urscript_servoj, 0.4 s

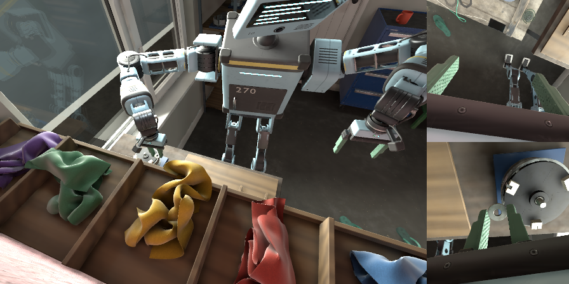R joints 118 72 -108 109 -91 79 37, 435 -406 940, 0 1 -100, -2 -100 -1, 27. L joints -11 127 36 110 120 -80 38, 432 340 1122, 0 0 -100, 0 -100 0, 110. Torso joints 459. Base. Camera 940 -54 1685, -63 -12 -76, -18 98 -1
servoj([2.0545, 1.2651, -1.8832, 1.8996, -1.5884, 1.3787, 0.6491]) # right
rq_move(193) # right
servoj([-0.1851, 2.2199, 0.6299, 1.9118, 2.0911, -1.3890, 0.6586]) # left
rq_move(0) # left
set_torso([0.459])
set_base([0.000, 0.000, 0.0000])

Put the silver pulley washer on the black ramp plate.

servoj([2.0546, 1.3605, -1.8530, 1.8110, -1.5783, 1.4172, 0.4676]) # right
rq_move(204) # right
servoj([-0.1862, 2.2205, 0.6297, 1.9103, 2.0909, -1.3890, 0.6576]) # left
